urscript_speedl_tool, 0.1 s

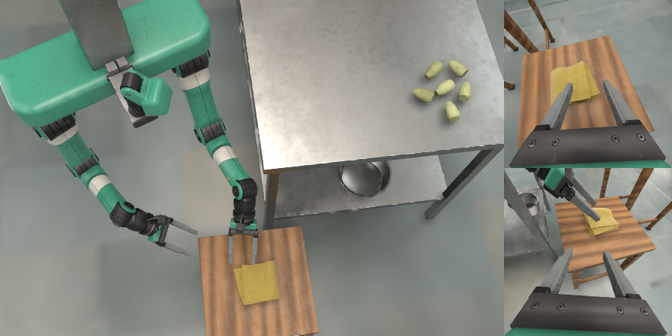R -186 1706 476, 77 61 -18, -23 0 -97, 60. L -22 1731 426, -4 69 -72, -100 0 5, 60. Base. Camera 2316, 0 92 39, 100 -1 0

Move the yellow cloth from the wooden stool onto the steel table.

speedl(in_tool([0.000, 0.000, 0.000, 0.00, 0.00, 0.00]), a=5) # right
rq_move(64) # right
speedl(in_tool([0.000, 0.000, 0.000, 0.00, 0.00, 0.00]), a=5) # left
rq_move(64) # left
set_base([0.000, 0.000, 0.00])
